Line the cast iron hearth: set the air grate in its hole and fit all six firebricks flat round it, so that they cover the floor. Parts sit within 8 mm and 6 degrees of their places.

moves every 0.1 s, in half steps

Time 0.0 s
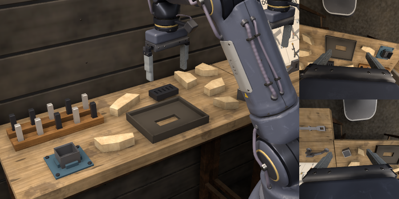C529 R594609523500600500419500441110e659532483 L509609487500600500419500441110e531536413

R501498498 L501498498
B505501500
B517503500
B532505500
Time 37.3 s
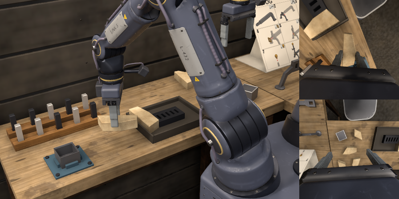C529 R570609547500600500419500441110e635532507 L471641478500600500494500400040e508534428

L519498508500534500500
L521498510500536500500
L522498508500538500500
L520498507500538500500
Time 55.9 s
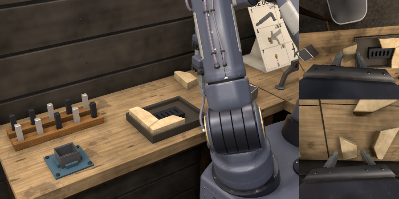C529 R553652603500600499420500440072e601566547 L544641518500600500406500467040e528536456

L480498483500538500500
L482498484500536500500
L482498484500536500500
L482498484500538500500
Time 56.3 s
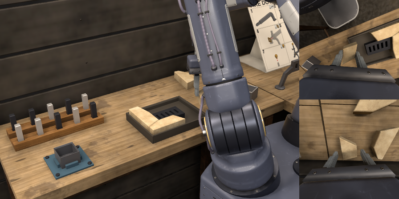C529 R553652603500600499420500440072e601566547 L539641515500600500400500495040e524536453

L482498484500538500500
L482498484500538500500
L482498484500538500500
L482498484500536500500
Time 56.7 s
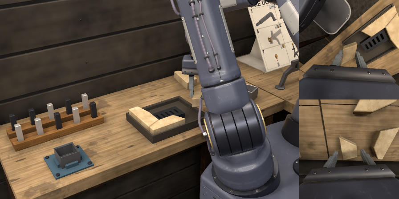C529 R553652603500600499420500440072e601566547 L535641512500600500403500525040e519536451

L482498484500536500500
L482496484502538501500
L482496484500538500500
L482498484500536500500
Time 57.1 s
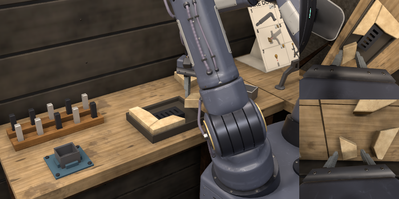C529 R553652603500600499420500440072e601566547 L531641509500600500414500552040e515536447

L482498484500536500500
L483498486500536500500
L483500486500534500500
L486500485500532500500
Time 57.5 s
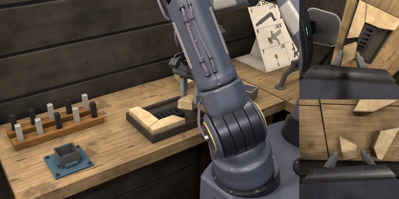C529 R553652603500600499420500440072e601566547 L527641506500600500431500573040e512536444

L489500488500526500500
L491504489500522500500
L492506491502518501500
L494508495502512501500
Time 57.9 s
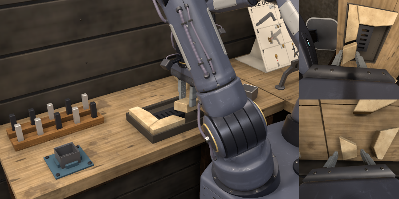C529 R553652603500600499420500440072e601566547 L525642504500600501446499584040e510537442

L495508496500508500500
L497508497
L500508497500502500500
L500508497
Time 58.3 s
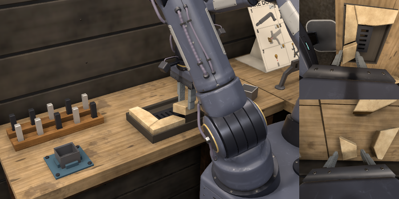C529 R553652603500600499420500440072e601566547 L524644504500600500449500586040e509537444

L500504497
L501502498
L501500498
hold
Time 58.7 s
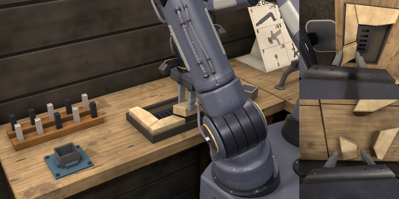C529 R553652603500600499420500440072e601566547 L524645504500600500449499586040e509537444

hold
L501500498
L501502498
L501506498
L501508498
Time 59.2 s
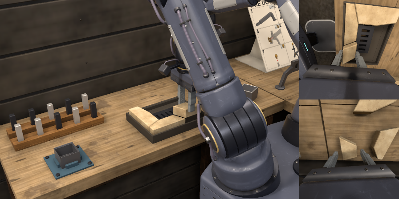C529 R553652603500600499420500440072e601566547 L524647504500600500449499586040e509538445

L501512498
L503514500
L501516498
L500516497
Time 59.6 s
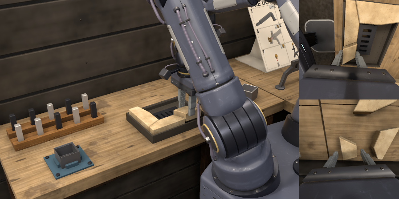C529 R553652603500600499420500440072e601566547 L524650504500600500449500586040e509539447

L500516497
L500514497
L501512498
L501512498
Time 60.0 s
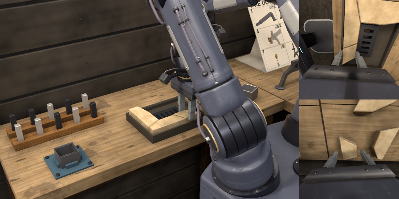C529 R553652603500600499420500440072e601566547 L524654504500600500449499586040e509540450

L500508497
L500504497
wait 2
L500504497500498500514
L500504497500498500510
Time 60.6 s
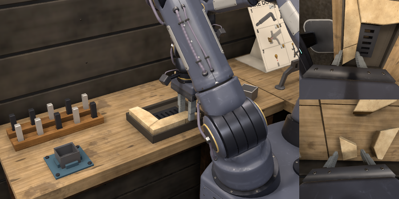C529 R553652603500600499420500440072e601566547 L524654504500600500449500586040e509540450

L500504497500500500500
hold
hold
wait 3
L500496497
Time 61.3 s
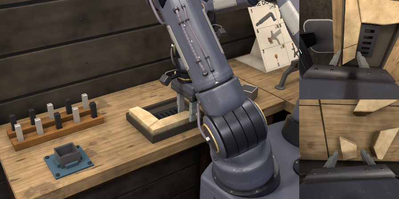C529 R553652603500600499420500440072e601566547 L525654504500600501449499586050e509540450

L500486497
L501470498
L500460497
L498456496
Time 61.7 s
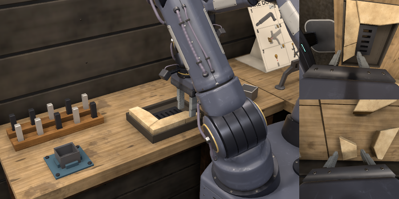C529 R553652603500600499420500440072e601566547 L524649503500600500449500586050e509538446

L494456495
L485462487
L475472476
L465476464
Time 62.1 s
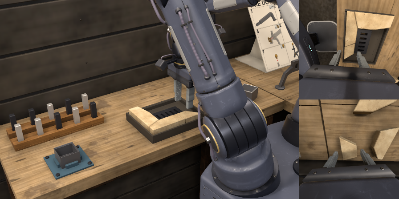C529 R553652603500600499420500440072e601566547 L521641501500600500449500586050e509536438

L451478456
L444480449
L438478444
L436478442
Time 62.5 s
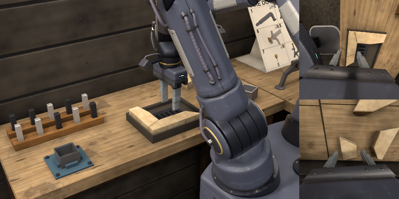C529 R553652603500600499420500440072e601566547 L509636490500600501449499586050e509534425

L436478442
L436478442
L436478442
L437480441
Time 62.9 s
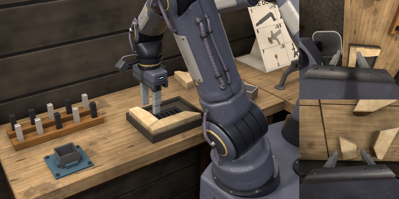C529 R553652603500600499420500440072e601566547 L495632478500600501449500586050e512533412

L439482442
L436482442
L432484444
L435486444
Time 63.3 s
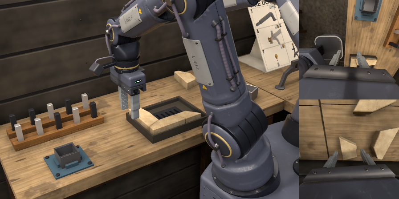C529 R553651603500600499420500440072e601566547 L480628466500600501449500586050e516532406

L441488446
L450488454
L462488465
L475492476
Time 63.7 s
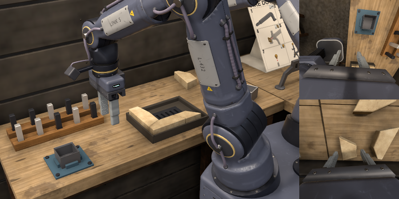C529 R553651603500600499420500440072e601566547 L469625456500600500449500586050e517532404

L485496487
hold
hold
hold
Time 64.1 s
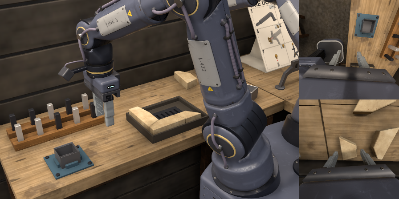C529 R553651603500600499420500440072e601566547 L467625454500600500449500586050e517532404

hold
hold
L503498500
hold
L503498500
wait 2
R501502498
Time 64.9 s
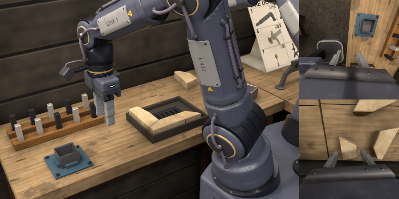C529 R553651603500600500420500440072e601566547 L467625455500600500449500586050e517532404

R500506500
R500512500500502500500
R500516500
R501518498
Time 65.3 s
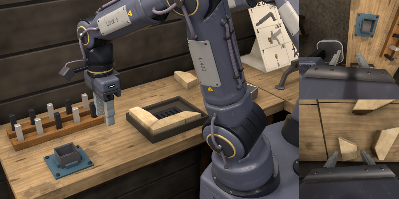C529 R553654603500600499420500440072e600567548 L467625455500600500449500586050e517532404

R501516498502500501500
R502512501
R502508501
hold
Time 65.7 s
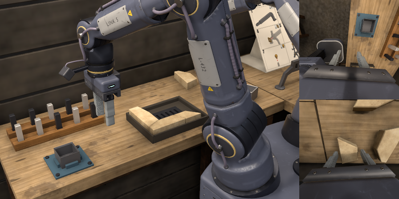C529 R553657604500600500420500441072e600568548 L467625455500600500449500586050e517532404

R501500498
R501498498500500500471
R501498498
hold
hold
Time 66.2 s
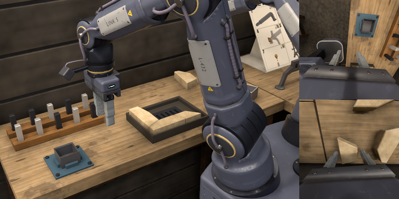C529 R553658604500600500420500440065e600568548 L467625455500600500449500586050e517532404

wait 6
R503500500
hold
hold
R503486500
R503472500
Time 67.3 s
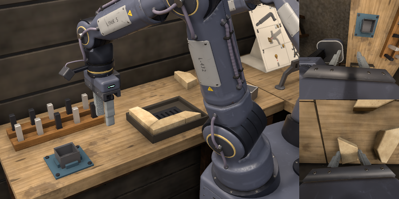C529 R553657604500600500420500440055e600568548 L467625455500600500449500586050e517532404

R501452498
R500440494500498500500
R490438484500492500500
R481448470500486500500
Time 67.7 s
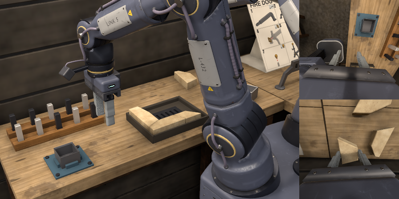C529 R552646602500600500421500438055e601563545 L467625455500600500449500586050e517532404

R475466455500480500500
R469482441500474500500
R461492435500468500500
R455494430500464500500
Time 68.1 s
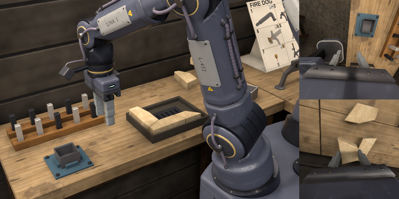C529 R545641591500600500435500424055e600558540 L467625455500600500449500586050e517532404

R455496427500464500500
R453498426500464500500
R455496427500464500500
R455496427500464500500
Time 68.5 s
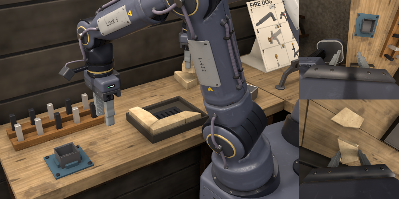C529 R535641575500600500458500409055e597554536 L467625455500600500449500586050e517532404

R453498426500464500500
R455500427500466500500e478502492
R453498426499464502500
R452496427499464502500
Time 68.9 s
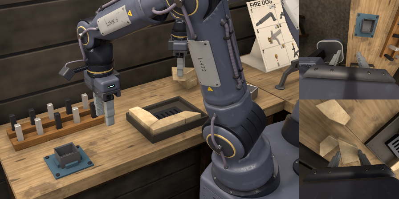C529 R524641559500600500485500401055e592554533 L467625455500600500449500586050e517532404

R455496427500464500500
R456496425500464500500
R456496425500464500500
R454496424500464500500
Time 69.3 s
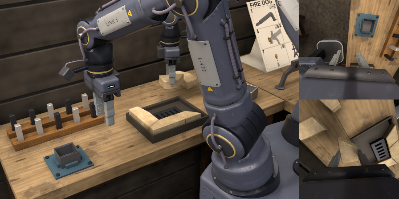C529 R513641542500600500513500401055e585554529 L467625455500600500449500586050e517532404

R455498427500464500500
R456500428500464500500
R459500431499468502500
R466502439499472502500
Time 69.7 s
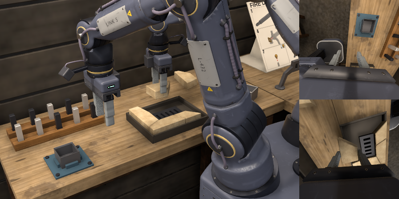C529 R503641527500600500538500408055e577557524 L467625454500600500449500586050e517532404

R472506452500476500500
R482510469500484500500
R490512484500492500500
R497510495
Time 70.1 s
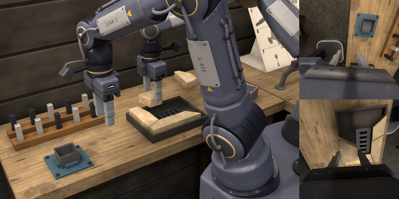C529 R498644519501600500550500413055e572559522 L467625454500600500449500586050e517532404

R501508498502498501500
R503506500
hold
hold
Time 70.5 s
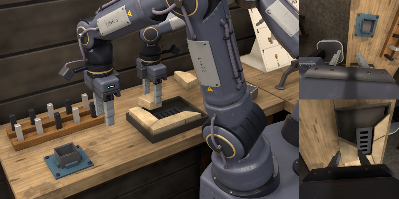C529 R498646519500600501551500414055e571560522 L467625454500600500449500586050e517532404

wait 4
R504498501
hold
hold
hold
R501498498
R501500498499500502500
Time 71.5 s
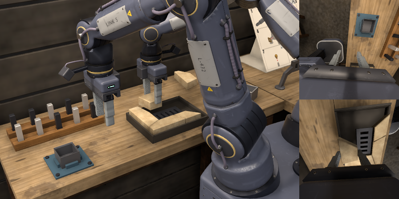C529 R498646519500600501551500414055e571560522 L467625454500600500449500586050e517532404

R503504497
R503508497
R503510497
R501510498
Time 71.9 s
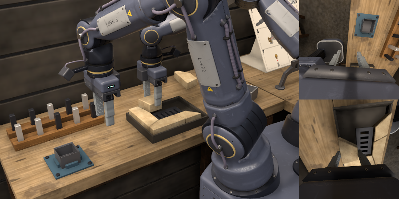C529 R498648519500600500551500414055e571561522 L467625454500600500449500586050e517532404

R503512500500502500500
R503514500
R503514500
R501512498
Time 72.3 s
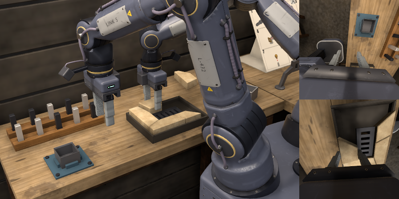C529 R498652519500600500550500413055e570562523 L467625454500600500449500586050e517532404

R503510500
R503508500
R503506500
R502502501
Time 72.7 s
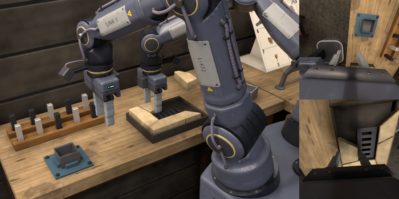C529 R498654519500600500550500413055e569563523 L467625454500600500449500586050e517532404

hold
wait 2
R501498498
hold
R498498499499498502500
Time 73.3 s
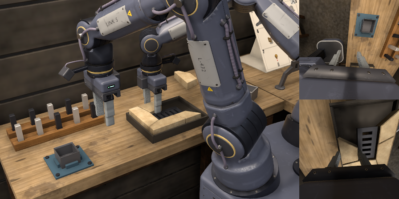C529 R498655519500600500550500414055e569563523 L467625454500600500449500586050e517532404

hold
hold
R498498499
hold
R498498499
